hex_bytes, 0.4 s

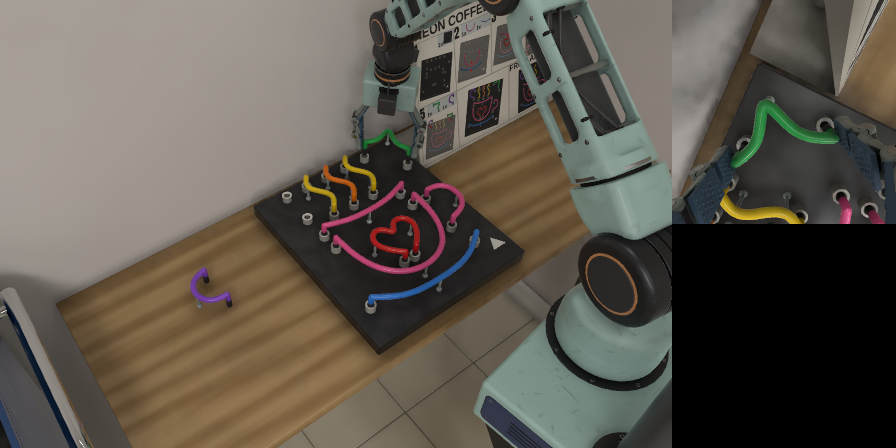R 99 852 970, 1 100 10, 97 1 -22, 98. Base. Camera 1695, 0 75 67, 100 0 0

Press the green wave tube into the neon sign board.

7F77F484080080080054E800800800
